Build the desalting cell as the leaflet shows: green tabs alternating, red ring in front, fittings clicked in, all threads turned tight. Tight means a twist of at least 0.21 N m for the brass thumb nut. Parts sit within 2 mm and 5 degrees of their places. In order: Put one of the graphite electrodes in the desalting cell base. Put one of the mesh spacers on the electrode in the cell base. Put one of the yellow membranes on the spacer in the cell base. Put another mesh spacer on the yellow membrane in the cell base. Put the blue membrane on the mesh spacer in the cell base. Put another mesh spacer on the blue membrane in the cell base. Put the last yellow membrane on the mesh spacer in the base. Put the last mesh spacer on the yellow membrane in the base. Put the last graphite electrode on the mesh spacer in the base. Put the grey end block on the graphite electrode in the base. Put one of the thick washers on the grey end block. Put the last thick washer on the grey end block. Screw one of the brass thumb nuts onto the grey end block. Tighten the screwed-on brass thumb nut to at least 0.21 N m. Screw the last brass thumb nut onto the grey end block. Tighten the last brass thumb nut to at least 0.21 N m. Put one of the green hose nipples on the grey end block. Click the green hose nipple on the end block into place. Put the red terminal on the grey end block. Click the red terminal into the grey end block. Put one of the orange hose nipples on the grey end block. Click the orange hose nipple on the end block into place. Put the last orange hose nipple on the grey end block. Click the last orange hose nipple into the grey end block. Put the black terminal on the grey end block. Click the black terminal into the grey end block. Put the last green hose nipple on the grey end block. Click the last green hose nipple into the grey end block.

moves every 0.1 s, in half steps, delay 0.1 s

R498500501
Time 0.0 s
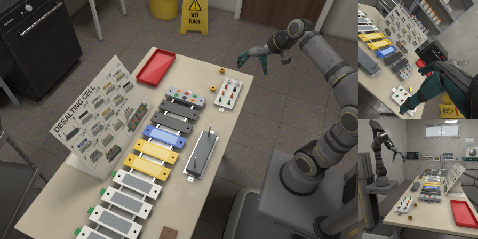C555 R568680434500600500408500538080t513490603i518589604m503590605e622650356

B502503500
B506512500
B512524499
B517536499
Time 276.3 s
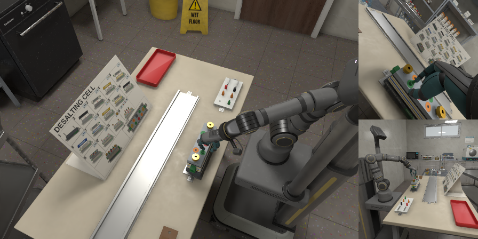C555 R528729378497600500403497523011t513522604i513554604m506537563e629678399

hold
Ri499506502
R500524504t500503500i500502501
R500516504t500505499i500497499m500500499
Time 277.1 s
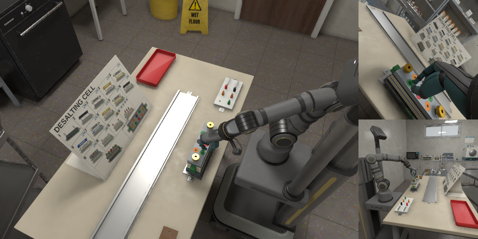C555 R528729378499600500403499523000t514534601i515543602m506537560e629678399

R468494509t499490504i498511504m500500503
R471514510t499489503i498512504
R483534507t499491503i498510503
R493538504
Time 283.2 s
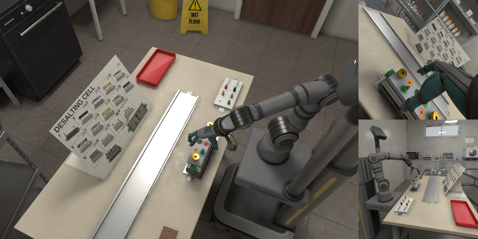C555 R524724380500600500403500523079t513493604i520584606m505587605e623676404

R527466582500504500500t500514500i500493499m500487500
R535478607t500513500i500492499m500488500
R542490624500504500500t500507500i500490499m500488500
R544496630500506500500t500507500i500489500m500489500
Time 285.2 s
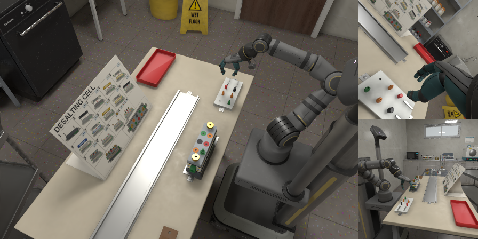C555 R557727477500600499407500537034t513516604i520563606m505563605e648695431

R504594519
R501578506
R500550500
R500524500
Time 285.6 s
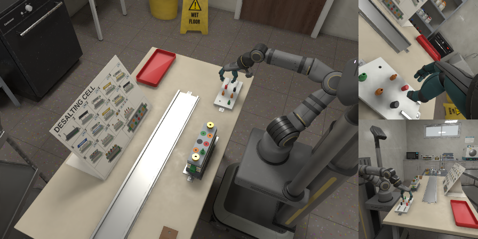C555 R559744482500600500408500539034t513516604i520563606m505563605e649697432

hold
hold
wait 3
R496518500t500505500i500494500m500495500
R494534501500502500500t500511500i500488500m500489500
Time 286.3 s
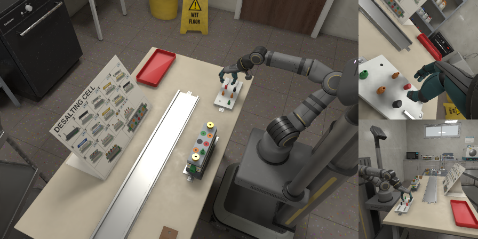C555 R559746482500600500408500539033t513516604i520563606m505563605e649697432

R496542500t500511500i500487500m500488500
R496534500t500511500i500493499m500490500
R498520501t500503500i500495499m500495500
R498510501t500503500i500497500m500497500
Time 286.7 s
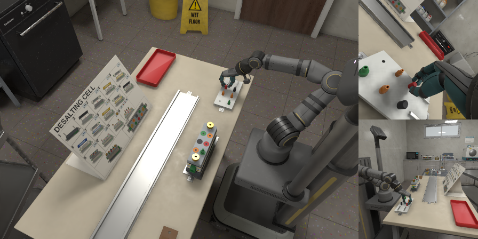C555 R558752482500600500408500540011t513527604i520551606m505551605e649696432

Rt500501499i500499500m500499499
Rt501506498i499498499m500498499
Rt501508497i499496498m500497498
hold
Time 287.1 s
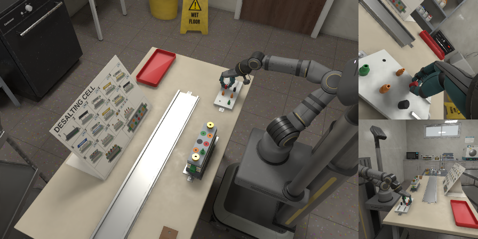C555 R558753482500600500408500540007t513529604i520549605m505548605e649696432

Rt501507498m500497499
Ri499495499
R498496501
R498486501
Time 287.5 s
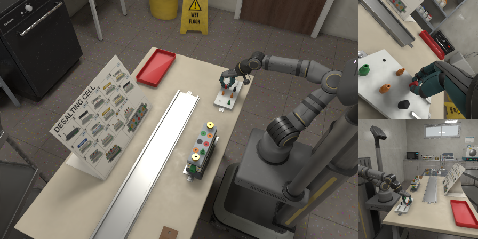C555 R558753482500600500408500540006t513530604i520549605m506548605e649696432

R500456500
R499424498500498500500e505502497
R496392493500496500500e502498496
R492378482500494500500e496494498
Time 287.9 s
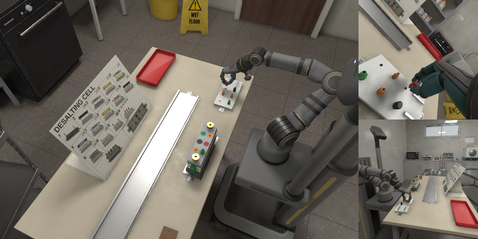C555 R558745482500600500408500539006t513529604i520549605m506548605e649696432

R484382454500494500500e493486488
R474398425500492500500e492484482
R465430397e495482475
R458460381500494500500e496484474
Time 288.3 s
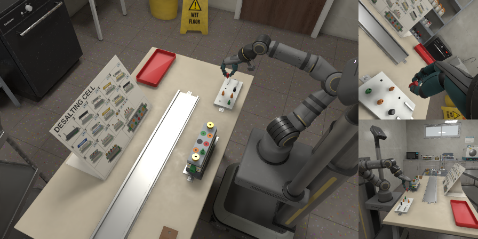C555 R555725473500600501407500536006t513529604i520549605m506548605e648694430

R454484370497494499500e499490482
R454496367497494499500e498496497
R455500364497494499500e492494502
R456500366498494501500e485486495
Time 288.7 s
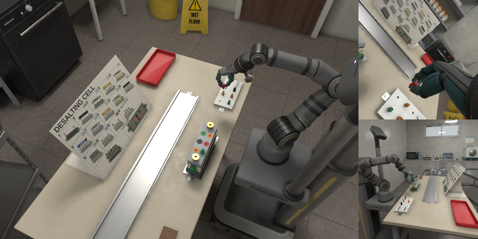C555 R548722451500600500405500533006t513529604i520549605m506548605e648692426

R456502366500494500500e477474481
R453502365498494501500
R453502365498494501500
R453502365498494501500
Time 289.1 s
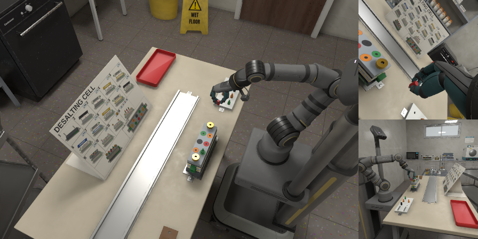C555 R540721427500600501404500530006t513529604i520549605m506548605e644689424

R453502365497492499500
R453502365
R454508370498492501500e437466476
R459520378498494501500e437470476
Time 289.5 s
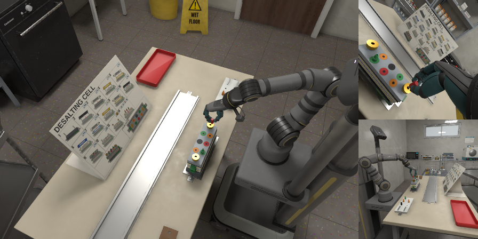C555 R534722407500600501404500526006t513529604i520549605m506548605e636682420

R470538413498494501500
R481550448
R491542480
hold
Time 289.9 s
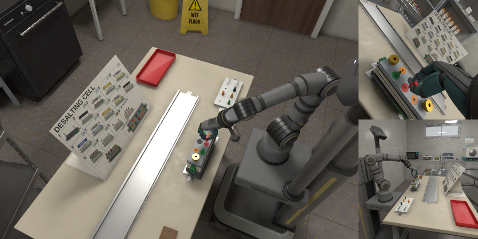C555 R528728389500600501403500523006t513529604i520549605m506548605e627678416

hold
hold
hold
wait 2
R502500503498500508500
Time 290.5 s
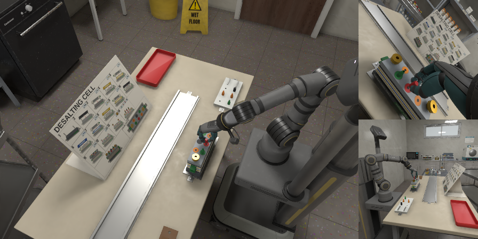C555 R528730389500600500403500523006t513529604i520549605m506548605e626677415

R505500504496498514500
R505500504495500512500
R502502503497500506500
R499504503
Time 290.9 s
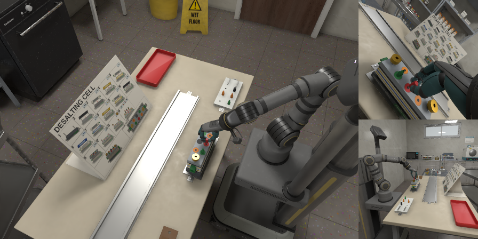C555 R528730389494600498403495523006t513529604i520549605m506548605e629679416

R498506501
hold
hold
R498502501
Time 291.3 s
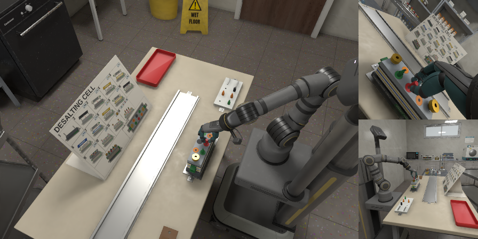C555 R528731389493600498403494523006t513529604i520549605m506548605e630679416

hold
R500502500
R501500502
R502500503
R500500504
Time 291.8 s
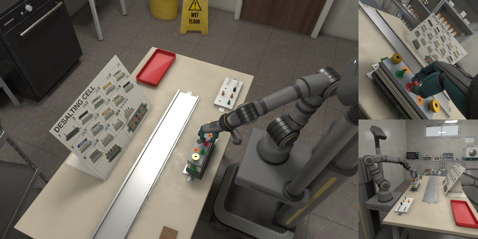C555 R528731389493600498403494523006t513529604i520549605m506548605e630679416

R499502503
R498504501
R498504501
hold
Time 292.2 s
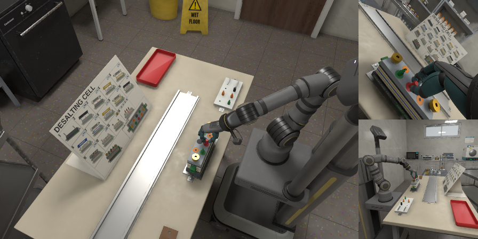C555 R528732389493600498403494523006t513529604i520549605m506548605e630679416

hold
hold
R498504501t500503499i500497499m500499500
R498506501t500499500i500499500m500499500
R498506501i500501500m500501500
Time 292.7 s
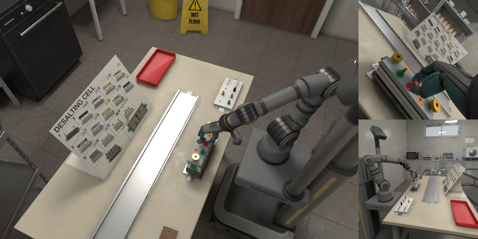C555 R528732389493600498403494523006t513529604i520549605m506548605e630679416

Rt500499500i500502500m500502500
Rt500498500i500503500m500503500
Rt500497500i500503500m500503500
R498496501503500494500i500504500m500504500
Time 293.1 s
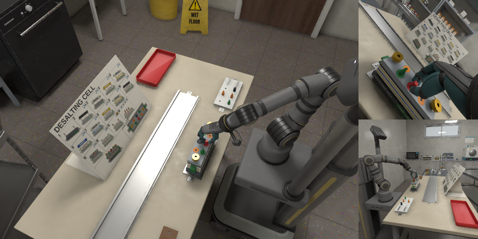C555 R528733389493600498403494523011t513527604i520551606m506550605e630679416

R496492500504500486500
R496486500m500503500
R497478499
R500476500501500497500
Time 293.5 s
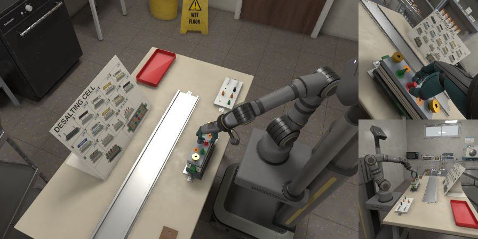C555 R528732389499600500403499523016t513525604i520554606m506554605e627678415

R504478502t500499501
R513486506
R526494508
R523500507
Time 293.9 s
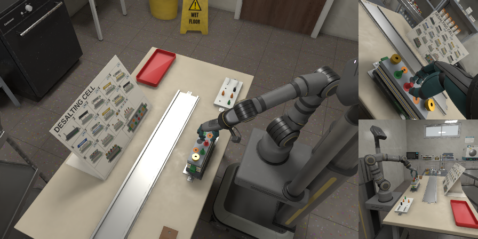C555 R529728389500600500403500523018t512524605i520555606m506555605e628678416

hold
hold
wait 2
R501502502
R501504502
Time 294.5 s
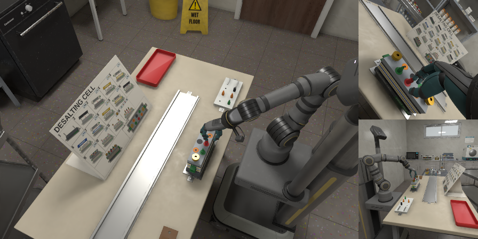C555 R532728390500600500403500523018t512524605i520555606m506555605e630679417

R499510503
R498514501
R498520501
R498526501
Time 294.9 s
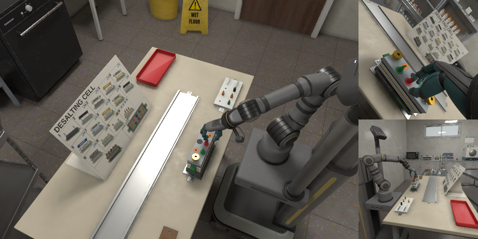C555 R532729390500600500403500523017t512524605i520554605m506555605e630679417

hold
R501522502i501503501
R501514502
R503504501i501504502
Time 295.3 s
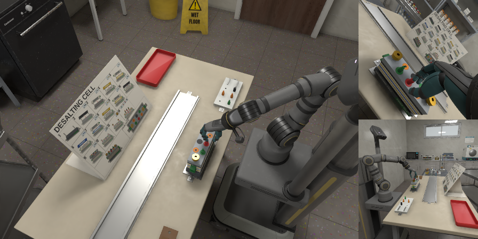C555 R531730390498600500403498523016t512524605i519552604m506555605e631679417

R501496502i501504502
R498490501i501504502
R485490497
R471494494i500501500
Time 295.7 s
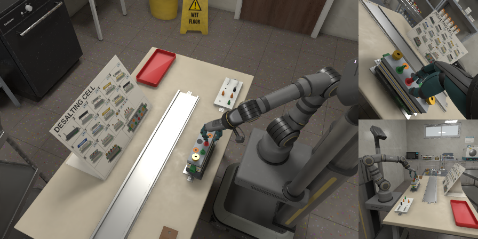C555 R532729390499600500403499523018t512524605i520555605m506555605e631679417

R474512495i499498499
R483526498
R496530500
R499524503
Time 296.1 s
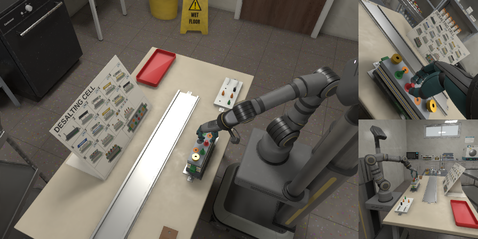C555 R528729389500600500403500523018t512524605i520556606m506555605e627678415

hold
R499506503
hold
hold
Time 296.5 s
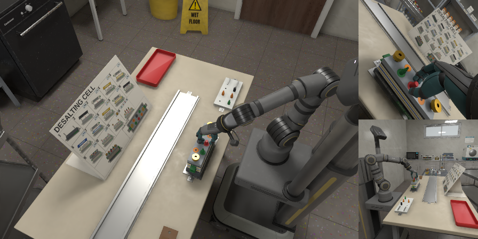C555 R528733389500600500403500523018t512524605i520555605m506555605e627677414

Rt500507500i500495500m500495500
R498502501
Ri500495500
Rt500502499i500499500m499500500
Rt501506498i500498499m500499499
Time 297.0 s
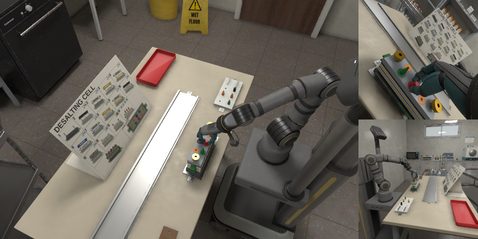C555 R528734389500600500403500523009t512528605i520550605m506550605e627677414

Rt501509497i500498499m500498499
Rt501507498
Rt501507498
R498496501t501508497i499498499
R498492501t501509497m499498499
Rt501510497i499497499m499497499
